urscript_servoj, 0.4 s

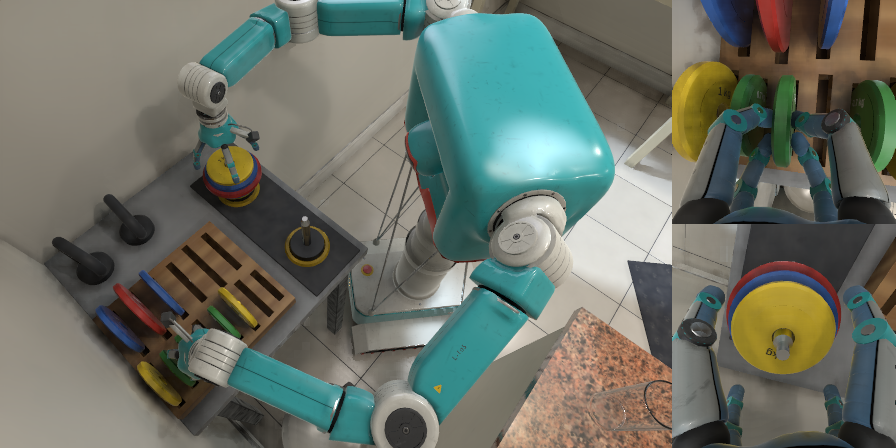R joints 84 31 -66 69 84 -93 36, 556 -116 892, 1 0 -100, 95 30 1, 126, tips 0 -70 124, 70 0 124, 0 70 124, -70 0 123. L joints 53 53 -42 79 -110 63 -62, 630 312 833, 44 -26 -86, -6 -97 25, 18, tips 0 14 122, 16 0 122, 0 -16 122, -16 0 123. Torso joints 379. Base. Camera 382 499 1670, -7 -47 -88, -99 11 2
servoj([1.4675, 0.5458, -1.1500, 1.2106, 1.4648, -1.6276, 0.6319]) # right
rq_move(0) # right
set_thumb([0.000, -0.070, 0.124]) # right
set_index([0.070, 0.000, 0.124]) # right
set_middle([0.000, 0.070, 0.124]) # right
set_ring([-0.070, 0.000, 0.123]) # right
servoj([0.9298, 0.9229, -0.7396, 1.3717, -1.9114, 1.1072, -1.0767]) # left
rq_move(219) # left
set_thumb([0.000, 0.014, 0.122]) # left
set_index([0.016, 0.000, 0.122]) # left
set_middle([0.000, -0.016, 0.122]) # left
set_ring([-0.016, 0.000, 0.123]) # left
set_torso([0.379])
set_base([0.000, 0.000, 0.0000])

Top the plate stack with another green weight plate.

servoj([1.4653, 0.6162, -1.0804, 1.4128, 1.4244, -1.5498, 0.7512]) # right
rq_move(23) # right
set_thumb([0.000, -0.065, 0.123]) # right
set_index([0.066, 0.000, 0.124]) # right
set_middle([0.000, 0.065, 0.123]) # right
set_ring([-0.065, 0.000, 0.123]) # right
servoj([0.9686, 0.9549, -0.7231, 1.4065, -1.8893, 1.1560, -1.0529]) # left
rq_move(250) # left
set_thumb([0.000, -0.008, 0.107]) # left
set_index([-0.016, 0.000, 0.099]) # left
set_middle([0.000, 0.016, 0.098]) # left
set_ring([0.017, 0.000, 0.097]) # left
set_base([0.000, 0.000, 0.0003])
